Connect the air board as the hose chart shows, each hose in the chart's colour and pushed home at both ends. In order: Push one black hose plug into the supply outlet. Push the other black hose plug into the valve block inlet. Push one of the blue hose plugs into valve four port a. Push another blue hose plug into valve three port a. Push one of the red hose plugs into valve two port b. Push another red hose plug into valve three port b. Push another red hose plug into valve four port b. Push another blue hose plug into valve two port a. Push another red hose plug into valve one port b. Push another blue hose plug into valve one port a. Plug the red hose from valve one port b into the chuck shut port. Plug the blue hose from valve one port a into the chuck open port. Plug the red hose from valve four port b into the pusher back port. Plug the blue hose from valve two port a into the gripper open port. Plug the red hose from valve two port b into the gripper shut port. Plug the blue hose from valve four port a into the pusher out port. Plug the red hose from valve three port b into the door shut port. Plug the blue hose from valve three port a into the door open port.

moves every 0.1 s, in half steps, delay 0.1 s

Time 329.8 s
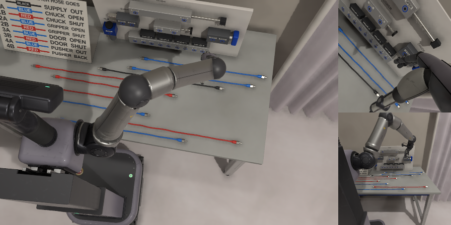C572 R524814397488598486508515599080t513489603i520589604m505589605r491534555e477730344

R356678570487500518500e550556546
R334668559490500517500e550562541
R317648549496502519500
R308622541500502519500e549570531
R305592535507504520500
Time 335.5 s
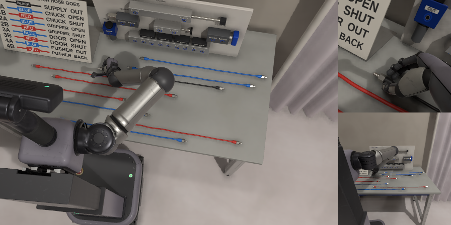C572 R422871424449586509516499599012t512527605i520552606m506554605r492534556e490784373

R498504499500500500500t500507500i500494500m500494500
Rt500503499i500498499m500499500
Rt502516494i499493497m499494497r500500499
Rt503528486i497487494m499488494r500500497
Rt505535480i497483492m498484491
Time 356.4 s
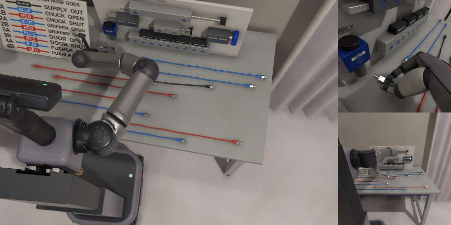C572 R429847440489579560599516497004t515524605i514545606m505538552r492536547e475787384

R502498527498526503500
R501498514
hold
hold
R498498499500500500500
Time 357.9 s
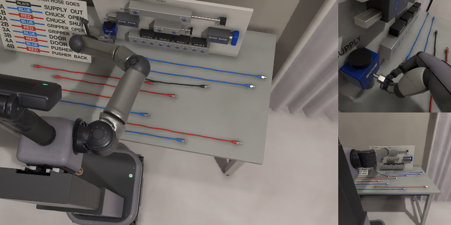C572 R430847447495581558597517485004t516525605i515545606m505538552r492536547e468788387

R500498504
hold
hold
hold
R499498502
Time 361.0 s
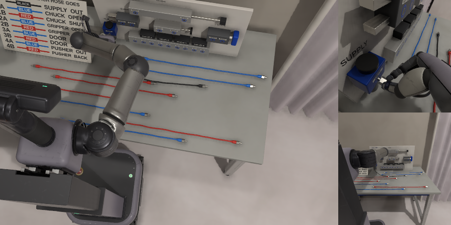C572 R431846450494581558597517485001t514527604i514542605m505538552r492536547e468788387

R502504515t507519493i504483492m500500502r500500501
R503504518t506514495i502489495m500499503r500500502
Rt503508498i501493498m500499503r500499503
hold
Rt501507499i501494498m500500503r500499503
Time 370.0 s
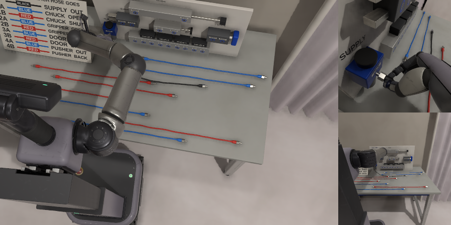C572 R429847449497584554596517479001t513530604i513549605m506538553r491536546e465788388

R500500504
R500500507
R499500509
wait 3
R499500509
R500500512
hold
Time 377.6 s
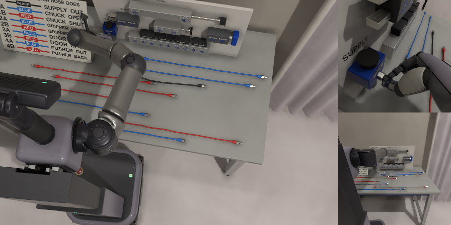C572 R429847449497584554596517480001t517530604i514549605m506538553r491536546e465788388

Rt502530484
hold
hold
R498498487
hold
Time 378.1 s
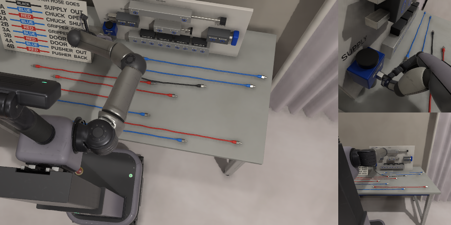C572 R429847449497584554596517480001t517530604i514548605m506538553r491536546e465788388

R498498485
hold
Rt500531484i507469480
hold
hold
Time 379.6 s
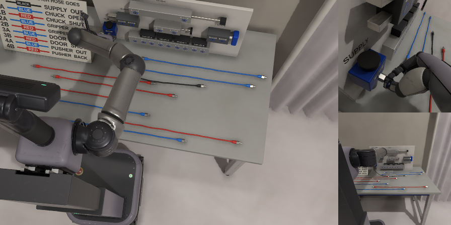C572 R429846450497585553596517479000t511530604i513548605m506538553r491536546e464788388

hold
R497502512
R499502513t507530484
hold
R499502513
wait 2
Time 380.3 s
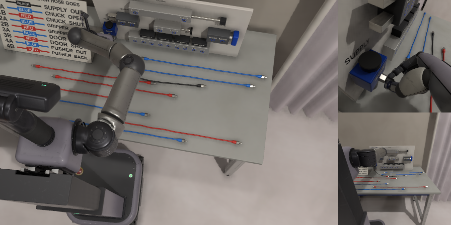C572 R430846451497585553596517479000t510530604i513548605m506538553r491536546e464788389

R499502513t509530484
R500504512
hold
Rt511531484i507471482
R498502511
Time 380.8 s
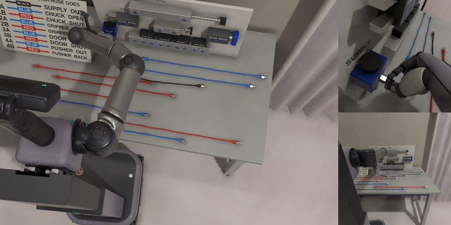C572 R430846451497585553596517479000t509530604i514547604m506538553r491536546e464788389

hold
hold
R497504510
hold
hold
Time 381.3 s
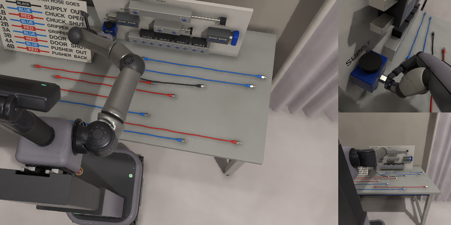C572 R430846451497584553596517479000t509530604i514547604m506538553r491536546e464788389

Rt512531483
hold
hold
R499504506
R498504503t509524489i505478488
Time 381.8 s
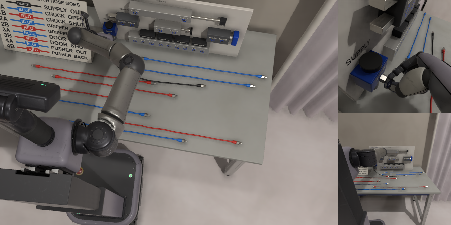C572 R430846451497584553596517479000t511530604i514547604m506538553r491536546e464788389

R499504502t503509497i502492497
R498504499501498498500t499499500i500501500
R495504497506496494500t499498500i499502500
R494506494510494492500t500497500i499503500
R494506494510494492500t500497500i500503500
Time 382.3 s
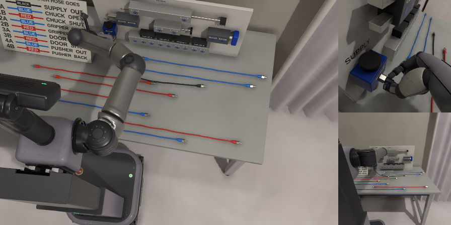C572 R429847450498583556597514482006t511526604i513551605m506538553r491536546e464788388

R496502495t501491500i500509500m500498503r500499504
Rt501493500i499510500m500499503r501497505
Ri499506500m500499507r501498506
R498498499t501499500i499501500r500499505
Rm500500505r500500504
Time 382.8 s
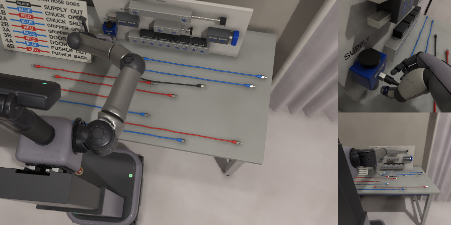C572 R429847450499582558598513483016t512519604i512560605m506536559r492534553e464788388

Rm500500502
Rt501505500i501498500m500500502
Ri501496500
hold
Rt500504500i500497500
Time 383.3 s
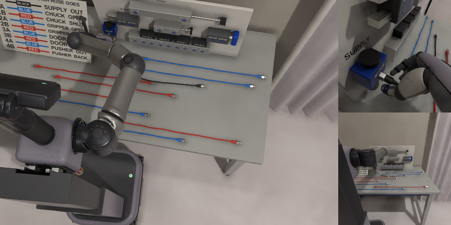C572 R429847450499582558598513483010t513524604i513556605m506536562r492534555e464788388

Ri500497500
Rt500503500i500497500
Rt500503500i500497500
Rt500504500i500497500
Rt500504500i500497500
Rt500499500i500497500
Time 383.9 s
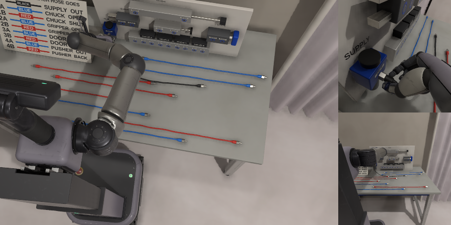C572 R429847450499582558598513483003t513528605i513552605m506536562r492534555e464788388

Rt501506498i501494498
Rt502519492i503482493m500500498r500500498
Rt504531484i506473485m500500497
Rt504532483i506471484r500500497
Rm500500497
Rr500500498
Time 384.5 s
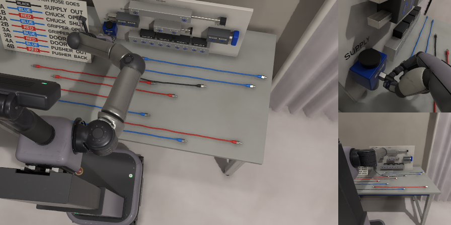C572 R429847450499582558598513483000t513530604i513550604m506536559r492534552e464788388

Rm500500497r500500498
Rr500500498
hold
Rm500500497r500500498
hold
R497498501
R498498503m500501499r500501499
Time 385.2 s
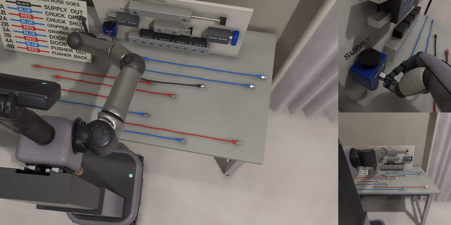C572 R429847450499582558598513483000t513531604i513550605m506536554r492534549e464788388

R499498506
R500498507
R501498510
R502498513i506471483r500501499
hold
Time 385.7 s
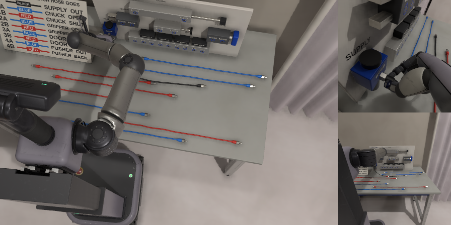C572 R429847451499582557598513483000t511531603i513550605m506537553r492535548e464788389

hold
hold
R500500504
R498500499t506523490i505477489
Rt502508497i502492497
R498498499t499499500i500501500
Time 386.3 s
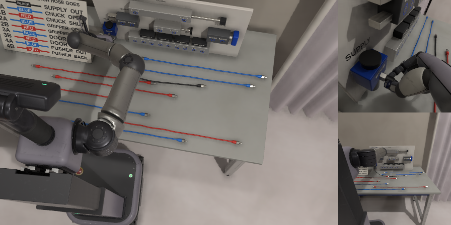C572 R429847450499582558598513483001t512530604i513551605m506537553r492536547e464788389

R498498499t499498500i500502500
R499500497t499497500i500502500
Rt500496500i500503500
Rt501492500i500507500m500500502r500499504
Ri499505500m500499506
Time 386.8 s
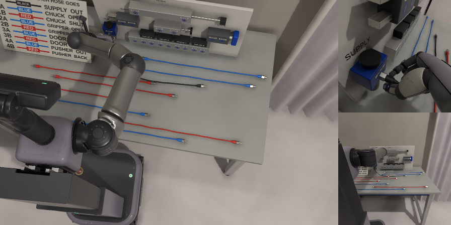C572 R429847450499582558598513483009t511525604i513556605m506537553r492536548e464788389

Rt501495501m500498506r500499505
R498498499m499499506r500499504
R498494496t501500500m499501504r500499504
R496480488t501500500m500500502
R497464477500502500500m500501501
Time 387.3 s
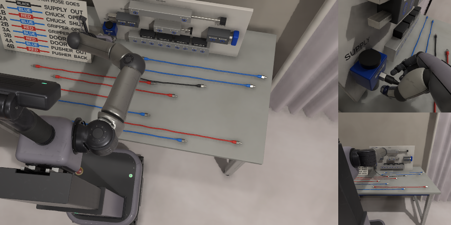C572 R429846450499582558598513483014t512521604i512559605m505536561r492534555e465788388

R514458462501508498500m500500501r500500501
R535462449499518497500e535466488
R559474440499526495500e537450485
R576484438497532493500
R584492441497534493500
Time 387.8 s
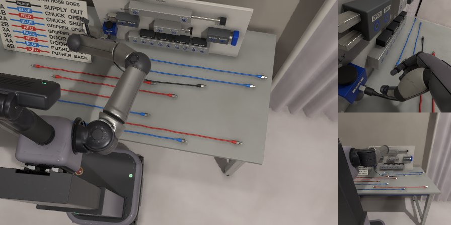C572 R438839439508582557595511471015t513520604i512559605m505536562r492534556e472780386

R584498441497534493500
R587496440497536493500
R587494440497536493500
R585498444497538493500
R583504451496538495500
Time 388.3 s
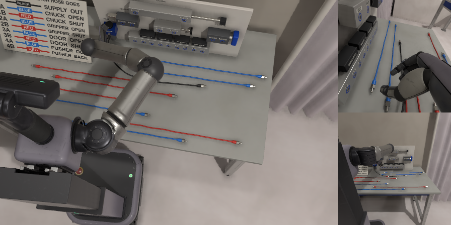C572 R458839426526582551584506446015t513520604i512559605m505536562r492534556e483779379

R579514457496540495500
R578522463495540497500
R579526465495540497500
R578526467495540497500
R578526467495542497500
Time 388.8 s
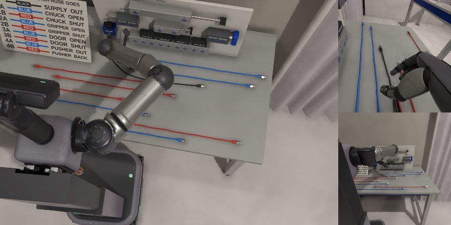C572 R476843417541583537564502424015t513520604i512559605m505536562r492534556e491781373

R578526467498542496500
R578524467498542496500
R578524467497540498500
R577524469497540498500
R577522469497542498500
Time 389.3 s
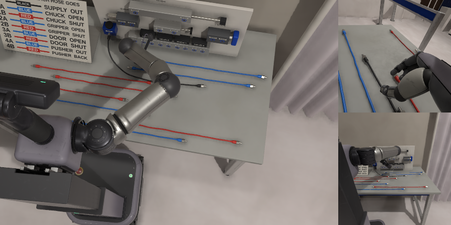C572 R494849410552583520538499407015t513520604i512559605m505536562r492534556e496784367

R577522469497542498500
R581522469497540498500
R583530475497534498500
R587536482497530498500
R589544490497524498500e468474542
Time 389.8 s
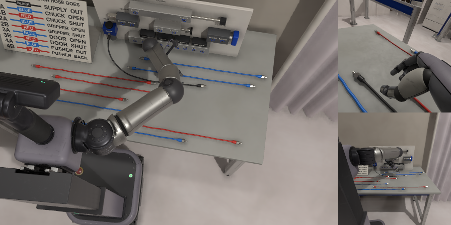C572 R512856403557582502509496401015t513520604i512559605m505536562r492534556e498787364

R589548499498518499500
R579536505499512497500
R562528505501510498500
R532516501
hold
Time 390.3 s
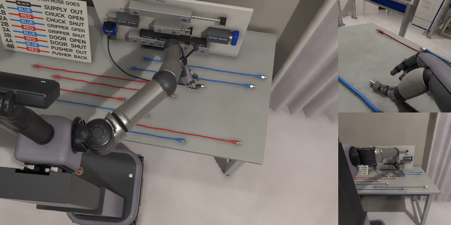C572 R528864403557582495499494400015t513520604i512559605m505536562r492534556e492788371

hold
R497498498
hold
R498500499
R495510504500506500500
R491522507500510500500
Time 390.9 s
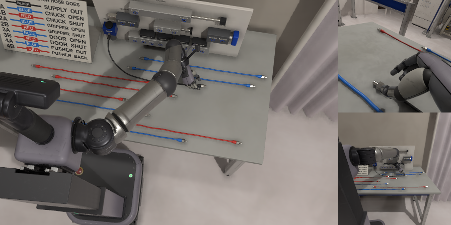C572 R528865404557582495498495400015t513520604i512559605m505536562r492534556e491788372

R490532506498510499500
R493532503
R497526501
R498518499
R498510499
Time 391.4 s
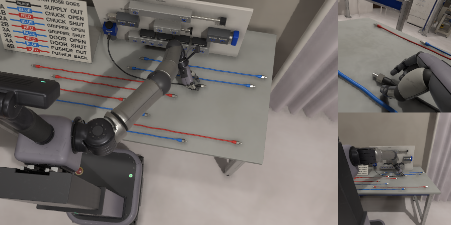C572 R527871405557582491494494400015t513520604i512559605m505536562r492534556e486796375

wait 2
Rt498499500
R501502498500500500500
hold
R504498498t497499501
R508496498500502500500t497498501
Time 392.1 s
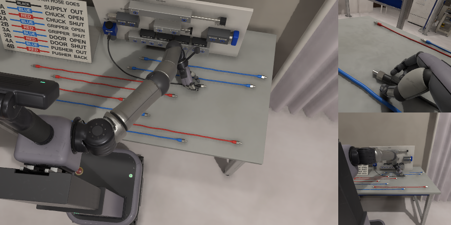C572 R527871405557582492494495400014t514521604i512559605m505536562r492534556e486796375

R508498498t497498501
R504502498
Rt498498500
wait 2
Rt499505500i500496500
hold
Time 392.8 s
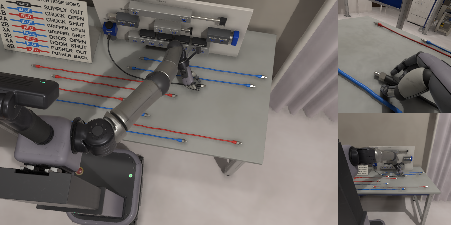C572 R528871405557582492493495400014t513521605i512559605m505536562r492534556e486796375

hold
Rt499506499i500496500
Ri500496500
Rt499505500
R499500497i500496500
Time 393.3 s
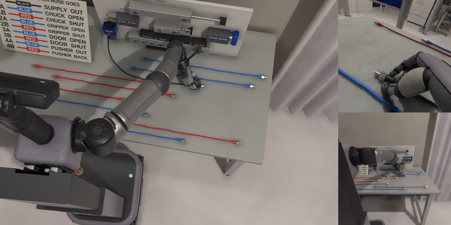C572 R528872405557582492493495400005t514527604i513553605m505536562r492534556e486796375

Rt498504500i500496500
Rt498505499i500497500
Rt499506498i501495498
Rt500516494i503485494m500500498r500500498
Rt501525488i505476488m500500497
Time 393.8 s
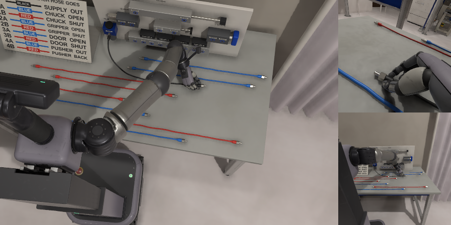C572 R528872405557582492493495400002t515529605i513551605m505536562r492534556e485796375

Rt502527487i505475488r500500497
Rm500500497
Rt501525488i505475488r500500498
Rm500500497r500500498
Rr500500498
hold
